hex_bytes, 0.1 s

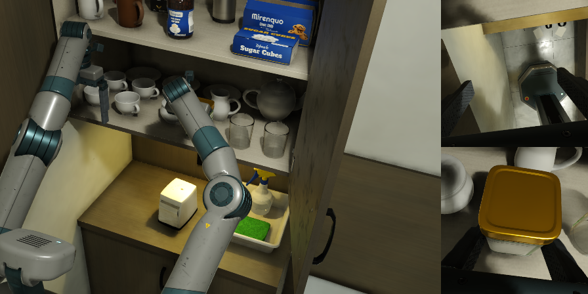R -18 768 1222, 22 76 61, 94 0 -34, 73. L -372 729 1186, 0 100 0, 94 0 -34, 128. Camera 1313, 4 57 82, 100 -7 0

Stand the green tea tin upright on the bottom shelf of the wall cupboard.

7ED7FC81A800800800811800800800800800800000
